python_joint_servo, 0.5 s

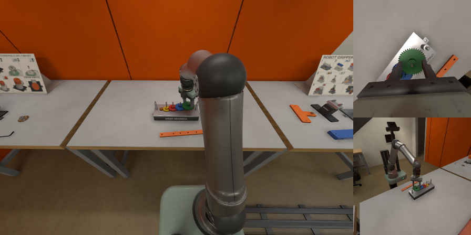R joints -21 25 -15 96 -1 54 55, 576 65 113, 10 -11 -99, -73 -68 0, 52. Torso joints 466. Camera 11 149 615, 66 -1 -75, -2 -100 0
arm.servo_j([-0.366, 0.437, -0.256, 1.683, -0.014, 0.945, 0.968])
arm.gripper.move(0.052)
torso.move(0.466)

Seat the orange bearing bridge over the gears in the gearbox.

arm.servo_j([-0.415, 0.327, -0.282, 1.736, -0.007, 1.020, 1.127])
